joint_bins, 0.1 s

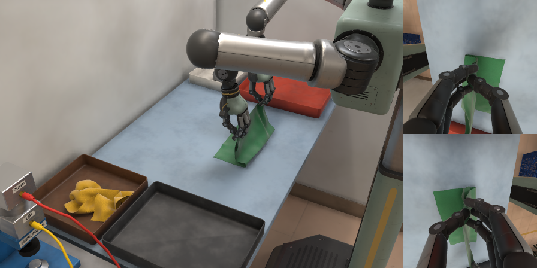R joints 102 29 -115 116 -69 14 -4, 393 -125 137, -23 0 -97, -97 2 23, 0, tips 0 -9 145, 23 -1 145, 0 9 147, -23 -3 145. L joints 99 27 -113 113 -71 13 -7, 398 112 126, -23 0 -97, 97 -3 -23, 0, tips 0 6 144, 23 6 144, 0 -11 148, -23 2 145. Torso joints 779. Base. Camera -25 1227 933, 37 -74 -56, -89 -45 0

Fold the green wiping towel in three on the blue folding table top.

128 128 128 125 128 130 125 0 128 128 128 128 128 128 128 128 128 128 128 128 127 127 128 126 128 129 127 0 128 128 128 128 128 128 128 128 128 128 128 128 128 128 128 128
